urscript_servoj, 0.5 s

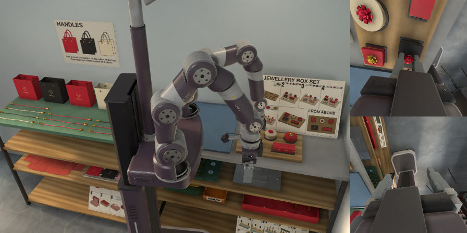R joints -15 -2 31 118 0 32 15, 330 -118 251, 0 0 -100, 0 -100 0, 94. L joints 19 38 33 98 0 12 -26, 390 300 67, 0 0 -100, -13 -99 0, 25. Torso joints 782. Base. Camera 245 -1033 1122, -15 81 -57, 99 15 -6
servoj([-0.2574, -0.0288, 0.5418, 2.0647, -0.0010, 0.5644, 0.2581]) # right
rq_move(0) # right
servoj([0.3236, 0.6644, 0.5699, 1.7037, -0.0011, 0.2071, -0.4523]) # left
rq_move(188) # left
set_torso([0.782])
set_base([0.000, 0.000, 0.0000])

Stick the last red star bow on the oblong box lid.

servoj([0.3207, 0.6704, 0.5713, 1.6999, -0.0007, 0.2037, -0.4502]) # left
rq_move(200) # left
set_base([0.000, 0.000, -0.0001])
